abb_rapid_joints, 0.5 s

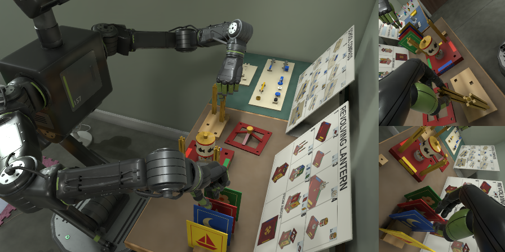R joints 92 41 -74 61 113 -78 -76, 615 -234 951, 31 0 -95, 0 100 0, 14, tips 14 32 124, 23 62 125, 6 61 125, -10 40 66, -21 39 59. L joints 73 44 -49 80 104 -95 -53, 507 214 917, 0 0 -100, 0 100 0, 3, tips 15 -33 124, 16 -58 125, 6 -44 65, -10 -41 58, -21 -41 52. Torso joints 293. Base. Camera 747 -643 1540, -30 70 -65, 92 38 -2
T_ROB_R: MoveAbsJ [92.0,40.8,-73.9,60.5,112.6,-78.0,-76.2], vmax, fine, tool0;
T_ROB_R: g_MoveTo 14.4;
T_ROB_R: Set_thumb [14.5,31.9,124.4];
T_ROB_R: Set_index [23.5,61.7,125.1];
T_ROB_R: Set_middle [6.2,61.1,124.8];
T_ROB_R: Set_ring [-9.6,40.0,65.9];
T_ROB_R: Set_little [-21.3,38.9,59.4];
T_ROB_L: MoveAbsJ [73.1,43.6,-49.4,80.0,103.8,-94.8,-53.1], vmax, fine, tool0;
T_ROB_L: g_MoveTo 2.7;
T_ROB_L: Set_thumb [14.8,-33.3,124.0];
T_ROB_L: Set_index [15.8,-58.0,125.1];
T_ROB_L: Set_middle [6.4,-44.0,65.2];
T_ROB_L: Set_ring [-9.5,-41.2,57.7];
T_ROB_L: Set_little [-21.4,-40.7,52.1];
Set_torso [293.2];
Set_base [0.0,0.0,0.0];

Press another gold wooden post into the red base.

T_ROB_R: MoveAbsJ [92.0,40.8,-73.9,60.5,112.6,-78.0,-76.1], vmax, fine, tool0;
T_ROB_R: g_MoveTo 14.5;
T_ROB_R: Set_thumb [14.5,31.8,124.5];
T_ROB_R: Set_index [23.5,61.9,125.1];
T_ROB_R: Set_middle [6.2,61.3,124.9];
T_ROB_R: Set_ring [-9.7,40.0,65.9];
T_ROB_R: Set_little [-21.1,39.0,59.5];
T_ROB_L: MoveAbsJ [75.7,43.7,-50.9,79.3,105.2,-95.2,-52.6], vmax, fine, tool0;
T_ROB_L: g_MoveTo 0.0;
T_ROB_L: Set_thumb [16.9,-44.3,121.1];
T_ROB_L: Set_index [17.6,-47.9,121.2];
T_ROB_L: Set_middle [6.4,-45.0,62.4];
T_ROB_L: Set_ring [-10.5,-42.3,56.2];
T_ROB_L: Set_little [-21.5,-41.9,50.5];
Set_base [0.1,0.1,0.0];
